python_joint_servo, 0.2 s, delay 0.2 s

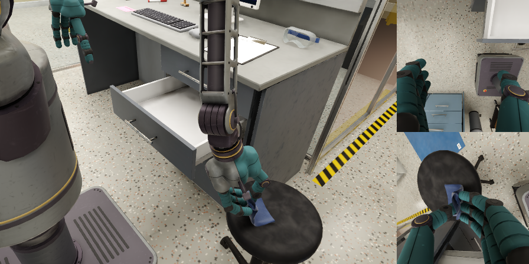R joints -8 73 -47 124 -27 -36 -128, 524 -432 643, 30 -17 -94, -81 47 -35, 0, tips 0 -26 230, 37 0 233, 0 3 234, -37 0 233. L joints 12 23 -26 129 -19 20 71, 419 479 880, 0 0 -100, 0 -100 0, 202, tips 0 120 232, 37 -117 234, 0 -117 234, -37 -117 234. Torso joints 112. Camera 11 -722 1324, 56 57 -60, 74 -67 6
right.servo_j([-0.146, 1.276, -0.817, 2.161, -0.473, -0.627, -2.231])
right.gripper.move(0.000)
right.move_thumb(0.000, -0.026, 0.230)
right.move_index(0.037, 0.000, 0.233)
right.move_middle(0.000, 0.003, 0.234)
right.move_ring(-0.037, 0.000, 0.233)
left.servo_j([0.215, 0.398, -0.458, 2.244, -0.330, 0.345, 1.247])
left.gripper.move(0.202)
left.move_thumb(0.000, 0.120, 0.232)
left.move_index(0.037, -0.117, 0.234)
left.move_middle(0.000, -0.117, 0.234)
left.move_ring(-0.037, -0.117, 0.234)
torso.move(0.112)

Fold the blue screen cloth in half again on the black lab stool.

right.servo_j([-0.085, 1.226, -0.771, 2.101, -0.590, -0.509, -2.187])
right.move_thumb(0.000, -0.023, 0.229)
right.move_middle(0.000, 0.001, 0.233)
